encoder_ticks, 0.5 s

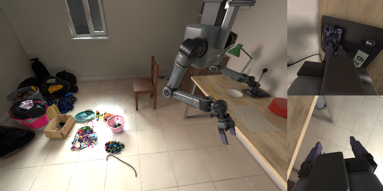R joints -16 8 0 123 -16 -71 21, 445 -249 943, 57 0 -82, 0 -100 0, 94. L joints -20 23 26 86 6 -43 -47, 343 692 842, 37 62 -69, -35 -60 -72, 18. Torso joints 537. Base. Camera 492 -939 1607, -64 48 -60, 60 80 0
1863,2136,2052,3443,1863,1243,2288,94,1824,2306,2347,3030,2113,1560,1518,18,537,0,0,2048

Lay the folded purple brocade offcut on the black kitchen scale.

1863,2135,2052,3443,1863,1243,2287,94,1804,2298,2348,3065,2120,1545,1517,18,537,0,0,2048
